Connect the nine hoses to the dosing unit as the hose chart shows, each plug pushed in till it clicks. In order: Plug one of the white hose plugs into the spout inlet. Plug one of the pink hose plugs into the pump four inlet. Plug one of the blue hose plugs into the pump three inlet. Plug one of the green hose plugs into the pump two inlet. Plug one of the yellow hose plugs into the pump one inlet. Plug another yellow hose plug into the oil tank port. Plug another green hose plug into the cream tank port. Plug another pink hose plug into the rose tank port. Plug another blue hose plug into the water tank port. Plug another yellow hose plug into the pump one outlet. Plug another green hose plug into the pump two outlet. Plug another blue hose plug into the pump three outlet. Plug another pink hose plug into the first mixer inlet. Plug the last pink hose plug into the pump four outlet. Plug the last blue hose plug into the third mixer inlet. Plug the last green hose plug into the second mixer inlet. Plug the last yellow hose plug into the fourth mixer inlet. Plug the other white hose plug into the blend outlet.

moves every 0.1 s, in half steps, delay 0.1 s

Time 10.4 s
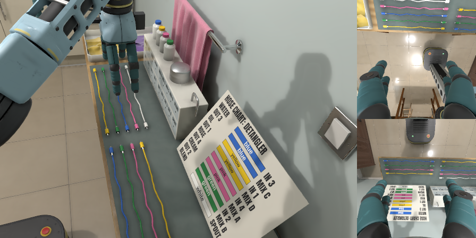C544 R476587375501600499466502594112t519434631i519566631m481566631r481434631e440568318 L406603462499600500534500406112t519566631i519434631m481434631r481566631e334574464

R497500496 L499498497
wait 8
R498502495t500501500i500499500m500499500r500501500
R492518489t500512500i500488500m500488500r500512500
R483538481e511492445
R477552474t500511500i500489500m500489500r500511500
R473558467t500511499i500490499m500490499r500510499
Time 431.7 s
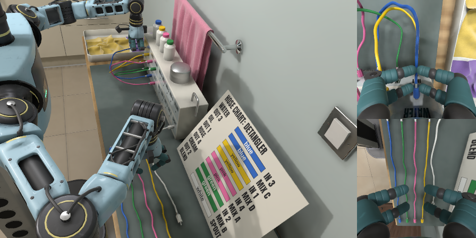C544 R493671372499600499594501534024t519480609i519520609m481520609r481480609e466617299 L467673540500600500470500595000t519507609i519492609m481488609r481512609e393630528

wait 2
Li500508495
L498500499t500495496i500508494m500507495
L500500500
hold
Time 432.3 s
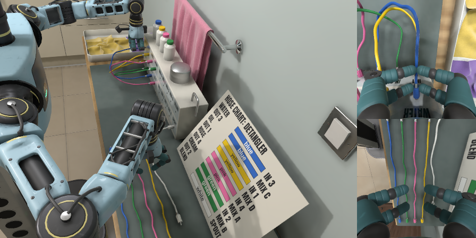C544 R493671372499600499594501534024t519480609i519520609m481520609r481480609e466617299 L467673540499600500470500595000t519507609i519493609m481488609r481512609e392630528

L503498499
hold
L504498500
hold
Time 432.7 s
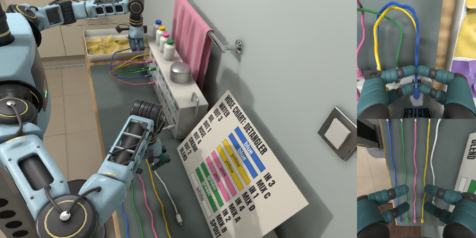C544 R493671372499600499594501534024t519480609i519520609m481520609r481480609e466617299 L467673540499600500470500595000t519507609i519493609m481488609r481512609e393630528

L504500500
L498500499
hold
hold
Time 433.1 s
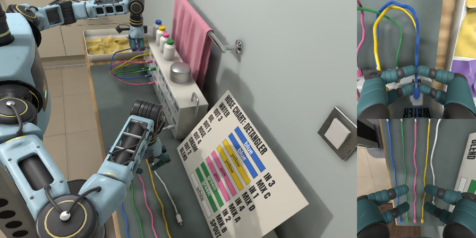C544 R493671372499600499594501534024t519480609i519520609m481520609r481480609e466617299 L467673540500600500470500595000t519507609i519493609m481488609r481512609e393630528

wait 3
Lt500493495i500511492m500510493r500490493
L501498498t500492494i500511491m500511492
hold
L503498499i500511491r500490493
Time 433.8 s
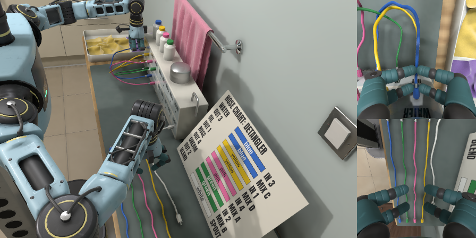C544 R493671372499600499594501534024t519480609i519520609m481520609r481480609e466617299 L467673540500600500470500595000t519507609i519493609m481488609r481511608e393630528

L504498500
L506500501
L506500501
L508500502
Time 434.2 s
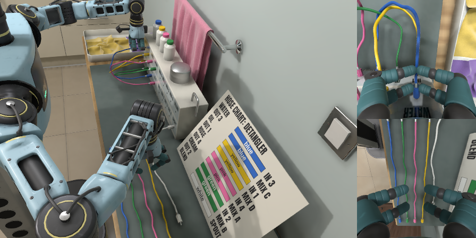C544 R493671372499600499594501534024t519480609i519520609m481520609r481480609e466617299 L467673540500600500470500595000t519507609i519493609m481488609r481511608e393630528

L508500502
L508500502
L510500503
L510498503
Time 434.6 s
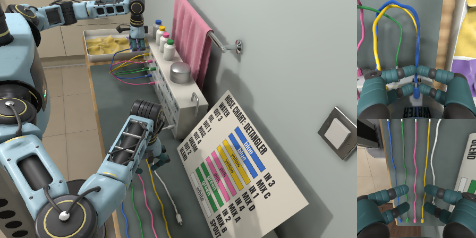C544 R493671372499600499594501534024t519480609i519520609m481520609r481480609e466617299 L468674540500600500470500595000t519507609i519493609m481488609r481511608e394630528

L512498503
L509498504
L507498503
hold
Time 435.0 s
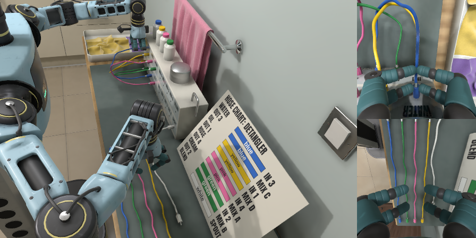C544 R493671372499600499594501534024t519480609i519520609m481520609r481480609e466617299 L469673540500600500470500595000t519507609i519493609m481488609r481511608e395630528

hold
L503500499
L496500498
L493500497
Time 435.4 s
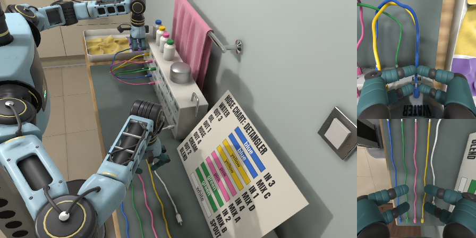C544 R493671372499600499594501534024t519480609i519520609m481520609r481480609e466617299 L469673540500600500470500595000t519507609i519493609m481488608r481511608e395630528

L491500496
hold
hold
hold
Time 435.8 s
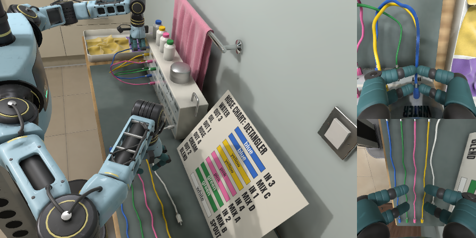C544 R493671372499600499594501534024t519480609i519520609m481520609r481480609e466617299 L469673540500600500470500595000t519507609i519493609m481488608r481511608e394630528

hold
hold
Lt500494495i500509492m500509494r500492494
L496500498t500501497i500501496m500503497r500498497
Lt500510500i500491499m500495500r500506500
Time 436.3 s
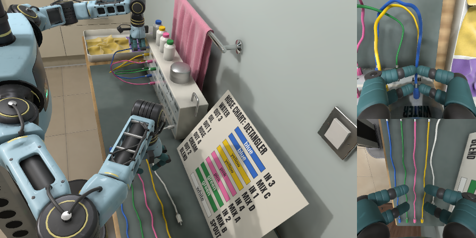C544 R493671372499600499594501534024t519480609i519520609m481520609r481480609e466617299 L468673540500600500470500595000t519507609i519493609m481488608r481511608e394630528

Lt500510500i500488500m500492501r500508501
Lt500512501i500487501m500492501r500508501
Lt500506501i500493501m500495501r500505501
Lm500498500
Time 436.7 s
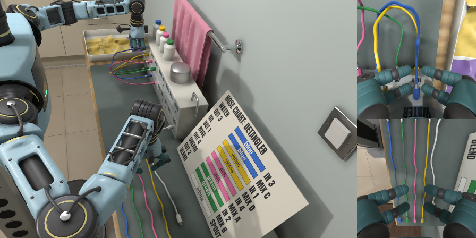C544 R493671372499600499594501534024t519480609i519520609m481520609r481480609e466617299 L468673540500600500470500595018t519517609i519483609m481482609r481518609e394630528

hold
Lt500499500
hold
R499498497 L496492498
R501498494 L495482497
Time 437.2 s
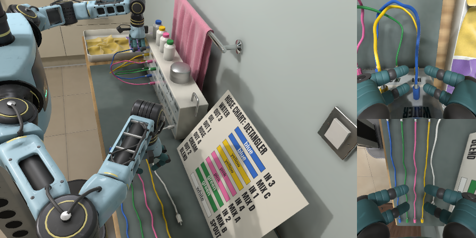C544 R493671372499600499594501534024t519480609i519520609m481520609r481480609e466617299 L468674540499600500470500595023t519520609i519480609m481480609r481520609e394630528

R504498491 L493474497
R505500489 L493470497
R505500489 L491470496
R506500487 L490472497
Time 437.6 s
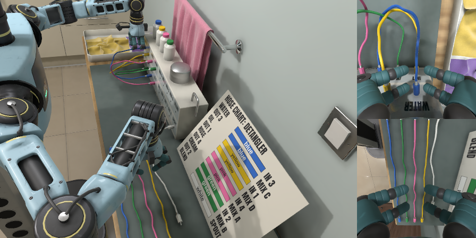C544 R494671371499600499594501534024t519480609i519520609m481520609r481480609e466617299 L467670540500600500470500595023t519519609i519480609m481480609r481520609e393629528

R506500487 L487474494
R509500486 L486474491
R510500485 L485474484
R513498482 L486474478497498501500
